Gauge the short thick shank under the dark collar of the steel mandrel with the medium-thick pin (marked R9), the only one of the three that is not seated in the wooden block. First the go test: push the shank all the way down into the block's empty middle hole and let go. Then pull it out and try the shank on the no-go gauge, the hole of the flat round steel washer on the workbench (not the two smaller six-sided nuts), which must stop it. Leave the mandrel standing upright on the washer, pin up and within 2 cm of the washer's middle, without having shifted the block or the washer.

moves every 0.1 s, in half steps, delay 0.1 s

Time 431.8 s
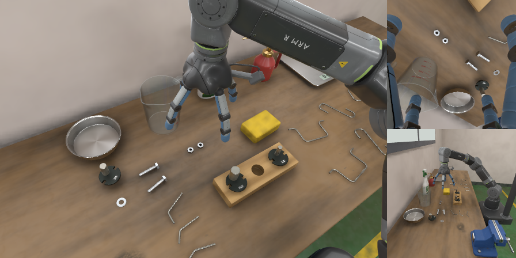C552 R511605346500600500415500447150t500414647i586500647m500586647r414500647e592570315

hold
Rt500503501i496500501m500496501r504500501
R498502500t500511504i484500505m500484505r516500505
R493502497t500505500i496500500m500496500r504500500
R489506496i499500499m500499499r501500499
R485508492i503500497m500503497r497500497
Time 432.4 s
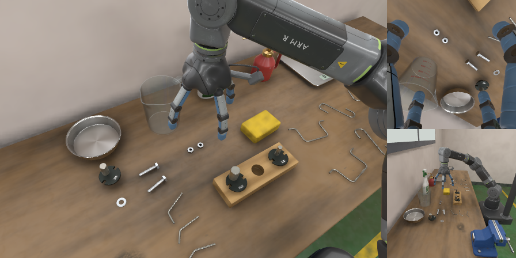C552 R510605346500600500415500447140t500421649i577500649m500577649r423500649e592570315

R480510491t500501499i500500498m500500498r500500498
R476512488t500504499i498500499m500498499r502500499
R472512486t500505500i496500500m500496500r504500500
R467514485t500505500i495500500m500495500r505500500
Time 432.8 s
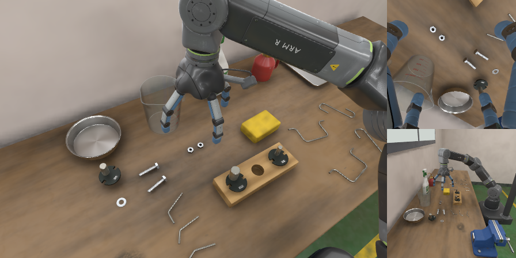C552 R507607344500600500415500447139t500423647i577500647m500577647r423500647e590571315

R463516482i495500500m500495500r505500500
R458518480i496500500m500496500r504500500
R456520479t500502500i496500500m500496500r504500500
R454522479t500502500i495500500m500495500r505500500
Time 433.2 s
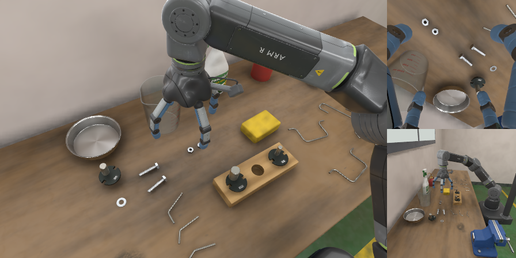C552 R499610341500600500415500447129t500427647i572500647m500572647r428500647e584572315

R452522477t500503500
R450522477t500508500i495500500m500495500r505500500
R448522478t500504500i495500500m500495500r505500500
R446524476t500508500i495500500m500495500r505500500
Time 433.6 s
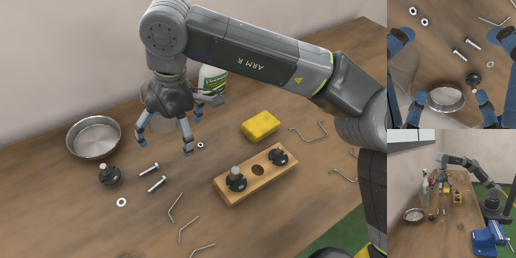C552 R492614337500600500415500447118t500433647i567500647m500567647r433500647e579574315

R446526476t500502500i495500500m500495500r505500500
R448526476t500507500i495500500m500495500r505500500
R450524475t500501500i495500500m500495500r505500500
R450524475t500507500i495500500m500495500r505500500
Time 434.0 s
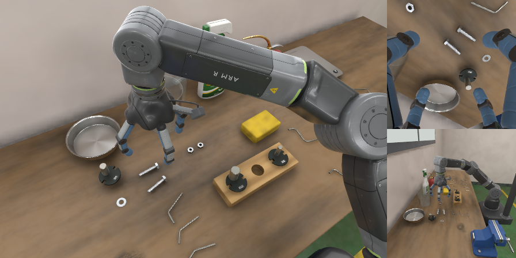C552 R483618333500600500415500447107t500438647i561500647m500561647r439500647e570576314

R450524477t500502500i495500500m500495500r505500500
R452522479t500507500i495500500m500495500r505500500
R456520480t500502500i495500500m500495500r505500500e458524492
R459518484t500507500i495500500m500495500r505500500
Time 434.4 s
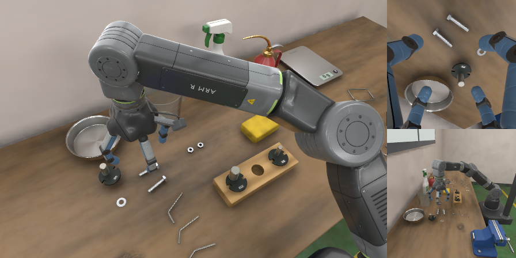C552 R474622329500600500415500447096t500444647i556500647m500556647r444500647e563580312

R463516484t500504500i495500500m500495500r505500500
R467516485t500504500i495500500m500495500r505500500
R472514486t500505500i495500500m500495500r505500500
R476512490t500505500i495500500m500495500r505500500
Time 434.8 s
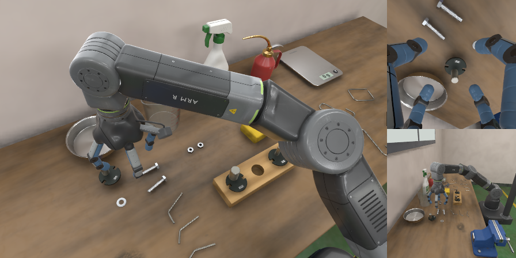C552 R468625326500600500415500447086t500448647i550500647m500550647r450500647e556583310

R480510491t500505500i495500500m500495500r505500500
R485506494t500505500i495500500m500495500r505500500
R489504496t500505500i495500500m500495500r505500500
Rt500502500i498500500m500498500r502500500
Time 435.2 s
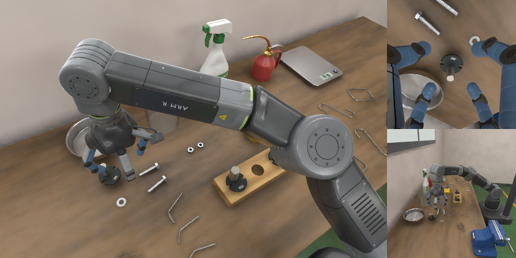C552 R464626325500600500415500447073t500456647i544500647m500544647r456500647e552585309

R498502498t500511498i485500497m500485497r515500497
Rt500503500i498500500m500498500r502500500
Rt500509498i489500498m500489498r511500498
Rt500497500i505500501m500505501r495500501
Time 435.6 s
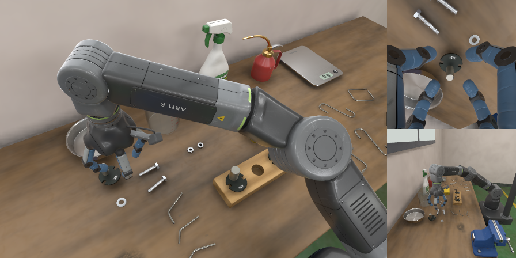C552 R464627325500600500415500447059t500462646i537500646m500537646r463500646e552585308

Rt500499501i502500501m500502501r498500501
Rt500496501i505500501m500505501r495500501
R500500500500498500500t500499500i501500500m500501500r499500500
R498500500500496500500
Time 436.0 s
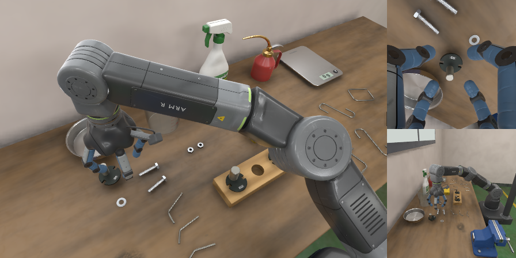C552 R464627325500600500415500447063t500460647i539500646m500539646r461500646e552585308

R496500501500492500500t500501500
R494500501500488500500t500502500i497500500m500497500r503500500
R492500503500486502500t500507499i490500498m500490498r510500498
R490502504500482502500t500501500i498500500m500498500r502500500
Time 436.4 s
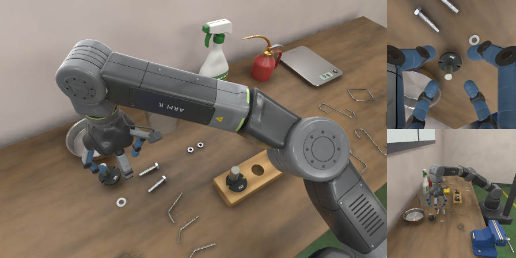C552 R463627325500600500418500443060t500462646i537500646m500537646r463500646e551586308

R488502504500480502500t500506499i492500498m500492498r508500498
R488502502502476502500t500499501i503500501m500503501r497500501
R486502504502474502500i502500501m500502501r498500501
R486504504502472502500t500498501
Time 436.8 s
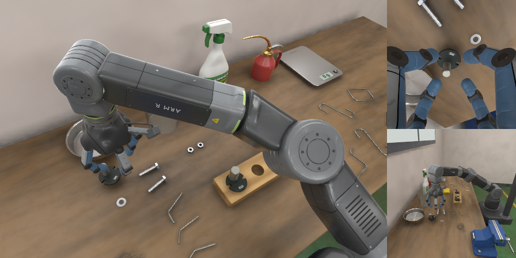C552 R462627325499600500426499433051t500466646i533500645m500533645r467500645e549587308

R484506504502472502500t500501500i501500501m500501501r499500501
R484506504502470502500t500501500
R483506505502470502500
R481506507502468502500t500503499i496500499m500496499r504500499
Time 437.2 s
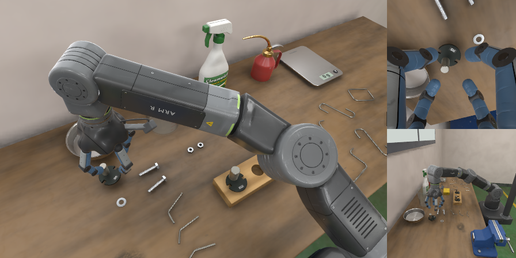C552 R458628326497600501440500420054t500465647i535500647m500535647r465500647e546589306

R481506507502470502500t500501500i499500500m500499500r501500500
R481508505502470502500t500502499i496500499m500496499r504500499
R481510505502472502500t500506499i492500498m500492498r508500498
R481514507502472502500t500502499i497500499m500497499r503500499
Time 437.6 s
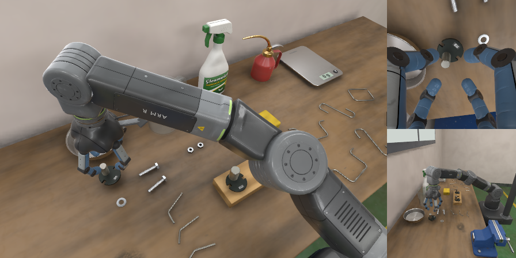C552 R456629327497600502454500411049t500467646i532500646m500532646r468500646e544591305

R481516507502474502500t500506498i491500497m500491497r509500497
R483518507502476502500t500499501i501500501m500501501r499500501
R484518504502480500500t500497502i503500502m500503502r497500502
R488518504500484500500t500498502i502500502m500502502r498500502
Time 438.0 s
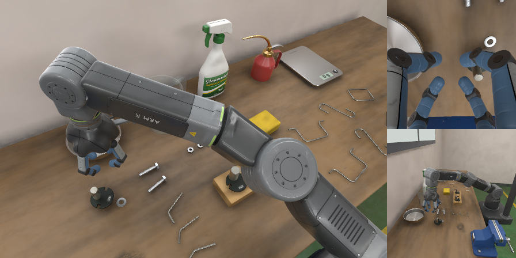C552 R452632328495600502468501405040t500471645i526500645m500526645r473500645e540594303

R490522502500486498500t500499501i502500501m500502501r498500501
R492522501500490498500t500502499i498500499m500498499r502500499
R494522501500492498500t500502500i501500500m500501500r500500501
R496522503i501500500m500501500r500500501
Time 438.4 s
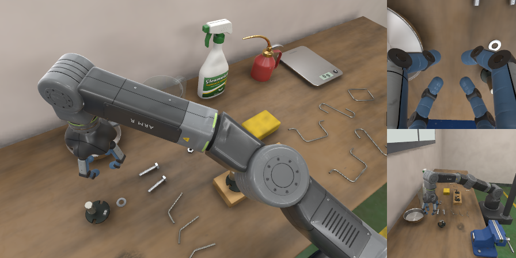C552 R451635329496600502476501403043t500470646i528500646m500528646r472500646e538597301

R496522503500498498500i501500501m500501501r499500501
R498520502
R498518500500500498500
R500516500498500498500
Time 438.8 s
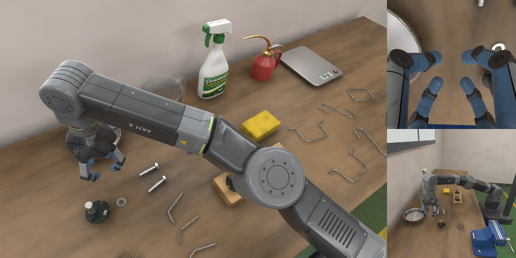C552 R450639329497600502477501403042t500471647i529500647m500529647r471500647e537598301

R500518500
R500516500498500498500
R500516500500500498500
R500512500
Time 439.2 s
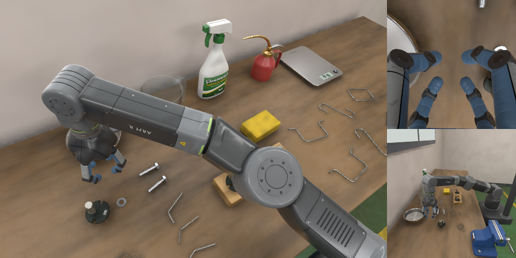C552 R450642329498600500477500403042t500471647i529500647m500529647r471500647e536600302

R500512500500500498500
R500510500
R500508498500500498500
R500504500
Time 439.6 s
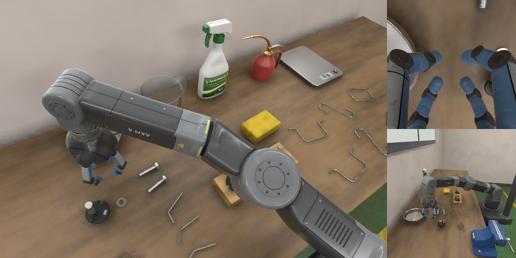C552 R450644329499600500477500403042t500471647i529500647m500529647r471500647e536601302

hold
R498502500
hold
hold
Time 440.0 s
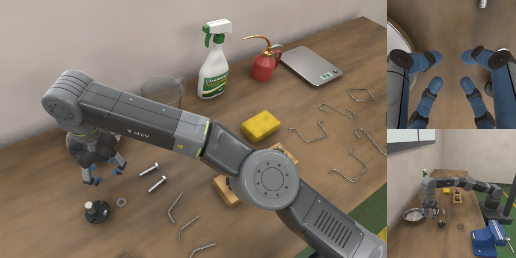C552 R450644329500600500477500403042t500471647i529500647m500529647r471500647e536601301

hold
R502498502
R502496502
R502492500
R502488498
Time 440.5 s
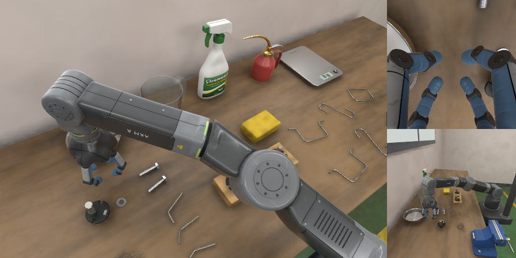C552 R450644329500600500477500403042t500471647i529500647m500529647r471500647e536601301

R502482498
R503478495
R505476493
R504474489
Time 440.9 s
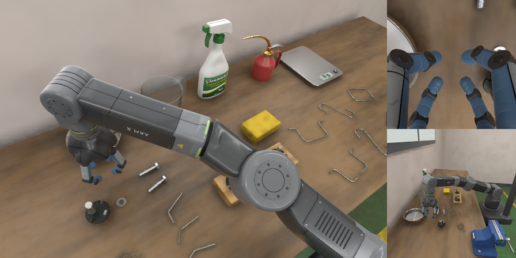C552 R451642329500600500477500403042t500471647i529500647m500529647r471500647e535600300

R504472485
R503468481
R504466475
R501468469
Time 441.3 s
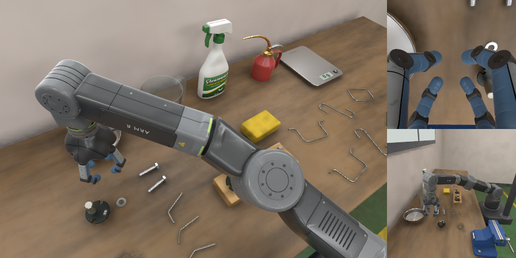C552 R451637326500600500477500403042t500471647i529500647m500529647r471500647e536598300

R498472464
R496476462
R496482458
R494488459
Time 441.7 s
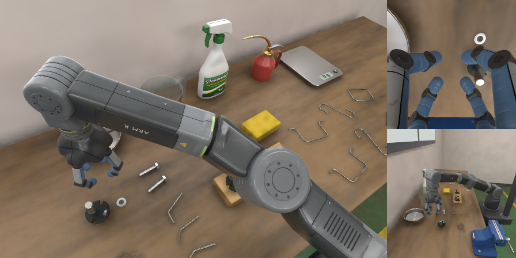C552 R451631320499600500477500403042t500471647i529500647m500529647r471500647e537594298

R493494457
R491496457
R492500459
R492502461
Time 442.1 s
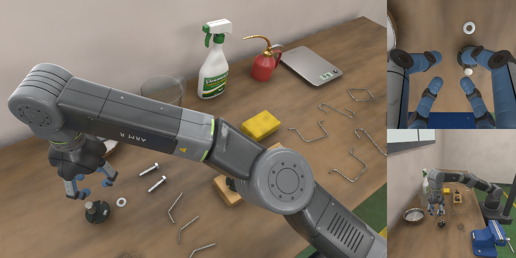C552 R450630313500600501477500403042t500471647i529500647m500529647r471500647e537593297

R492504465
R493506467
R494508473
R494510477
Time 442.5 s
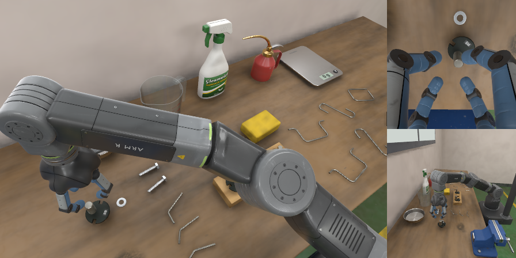C552 R449631307500600501477500403042t500471647i529500647m500529647r471500647e537592296

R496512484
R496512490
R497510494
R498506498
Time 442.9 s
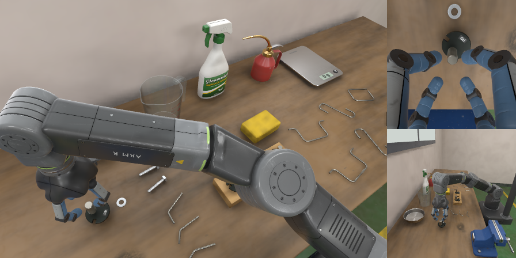C552 R448632304500600500477500403042t500471647i529500647m500529647r471500647e537592296

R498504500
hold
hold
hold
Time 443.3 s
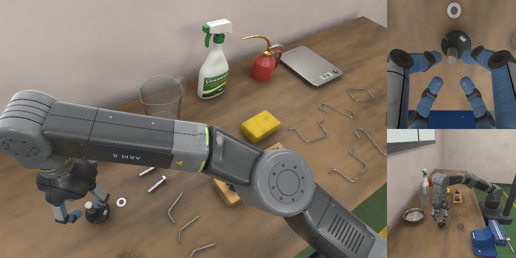C552 R448633304500600500477500403042t500471647i529500647m500529647r471500647e536593296

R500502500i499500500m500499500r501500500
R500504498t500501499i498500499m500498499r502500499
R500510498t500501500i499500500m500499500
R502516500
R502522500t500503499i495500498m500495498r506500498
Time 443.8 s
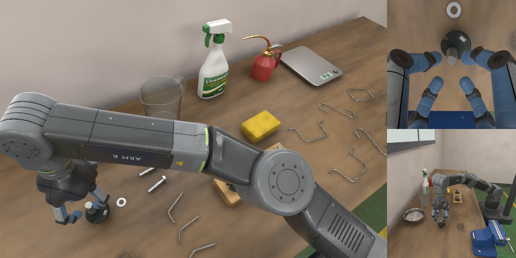C552 R448634303500600500477500403040t500472646i528500647m500528647r472500646e537593297

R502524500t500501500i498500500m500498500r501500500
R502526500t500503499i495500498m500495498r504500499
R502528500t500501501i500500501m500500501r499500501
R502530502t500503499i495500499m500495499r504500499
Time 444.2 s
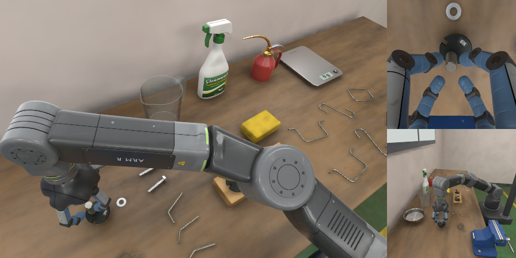C552 R448639303500600500477500403035t500474646i525500646m500525646r475500646e538593299

R500528500t500500501i501500501m500501501r499500501
R500526500
R500520500i502500501m500502501
R500516502t500501500i500500501m500500501r500500501
